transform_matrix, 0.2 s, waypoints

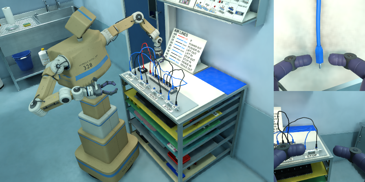R 476 -202 336, 64 76 -8, 76 -65 0, 40, tips 0 -29 130, 0 28 131. L 288 617 25, 0 0 -100, -74 -67 0, 23, tips 0 21 129, 0 -18 130. Base. Camera 1317 -1101 1157, -50 64 -58, 83 55 -10
right matrix: 0.056 0.763 0.644 0.476 0.061 -0.646 0.761 -0.202 0.997 -0.003 -0.082 0.336; gripper: 0.040; thumb: 0.000 -0.029 0.130; index: 0.000 0.028 0.131
left matrix: 0.669 -0.744 -0.004 0.288 -0.744 -0.669 0.001 0.617 -0.003 0.002 -1.000 0.025; gripper: 0.023; thumb: 0.000 0.021 0.129; index: 0.000 -0.018 0.130
base: 0.000 0.000 0.000

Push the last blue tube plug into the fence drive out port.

right matrix: 0.056 0.763 0.644 0.476 0.060 -0.646 0.761 -0.202 0.997 -0.003 -0.082 0.336
left matrix: 0.659 -0.752 -0.001 0.289 -0.752 -0.659 0.004 0.617 -0.003 -0.002 -1.000 0.013; gripper: 0.018; thumb: 0.000 0.019 0.128; index: 0.000 -0.013 0.128
base: 0.000 0.000 -0.001
